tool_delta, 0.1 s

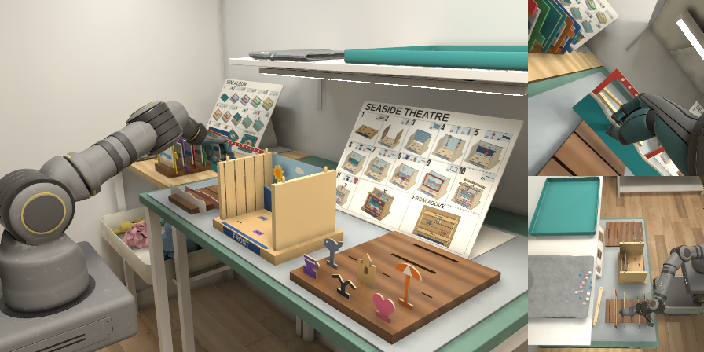R -135 353 1286, 19 97 13, 79 -23 57, 0, tips 13 37 103, 18 48 105, 3 48 105. Base. Camera 445, -1 29 96, 100 2 0

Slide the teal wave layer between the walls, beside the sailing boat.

R500501496t500511495i499491497m500496498
